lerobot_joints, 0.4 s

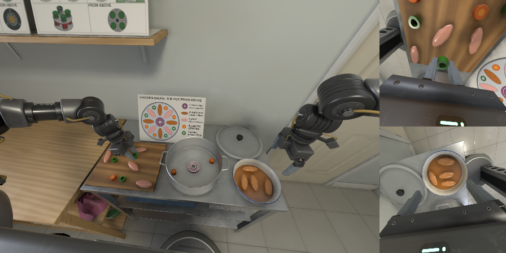R joints 118 47 -118 124 -74 11 -105, 439 -320 226, 0 0 -100, -100 2 0, 110. L joints 99 55 -117 112 -59 6 54, 462 328 114, -1 -24 -97, 100 -2 0, 27. Torso joints 806. Base. Camera 132 9 665, 71 7 -70, 10 -99 0
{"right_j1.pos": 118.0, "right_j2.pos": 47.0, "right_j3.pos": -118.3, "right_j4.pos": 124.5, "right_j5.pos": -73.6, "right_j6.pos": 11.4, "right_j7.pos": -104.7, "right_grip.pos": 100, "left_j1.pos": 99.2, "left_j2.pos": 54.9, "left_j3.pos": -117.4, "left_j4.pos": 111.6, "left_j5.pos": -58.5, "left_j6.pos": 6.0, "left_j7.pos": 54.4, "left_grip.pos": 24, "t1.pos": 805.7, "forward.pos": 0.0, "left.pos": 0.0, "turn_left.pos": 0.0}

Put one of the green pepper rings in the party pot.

{"right_j1.pos": 118.0, "right_j2.pos": 47.0, "right_j3.pos": -118.3, "right_j4.pos": 124.4, "right_j5.pos": -73.6, "right_j6.pos": 11.4, "right_j7.pos": -104.7, "right_grip.pos": 100, "left_j1.pos": 100.0, "left_j2.pos": 42.9, "left_j3.pos": -114.1, "left_j4.pos": 117.0, "left_j5.pos": -59.0, "left_j6.pos": 4.3, "left_j7.pos": 66.6, "left_grip.pos": 16, "t1.pos": 805.8, "forward.pos": 0.0, "left.pos": 0.0, "turn_left.pos": 0.0}
